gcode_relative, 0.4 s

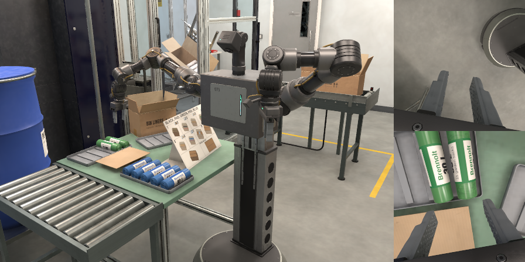R 225 -777 202, 2 -10 -99, -98 -19 0, 62. L 361 366 391, 0 0 -100, -70 -71 0, 30. Base. Camera 1408 1000 826, -69 -65 -32, -68 73 -2

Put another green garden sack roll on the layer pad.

T1 G91 G1 X67.0 Y20.9 Z-61.4 A-0.1 B-0.3 C5.1 S62.2
